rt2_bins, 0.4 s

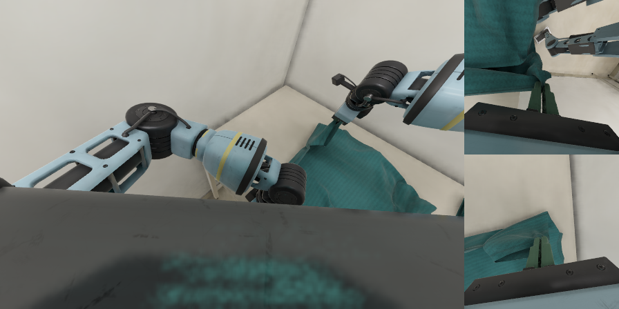R 583 -352 968, 41 -18 -89, 68 -59 43, 2. L 239 -36 868, -15 33 -93, -68 65 34, 5. Base. Camera 143 5 1371, 53 4 -85, 7 -100 0

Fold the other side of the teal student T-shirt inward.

0 106 105 107 114 146 115 255 119 117 123 128 128 128 239 128 128 128
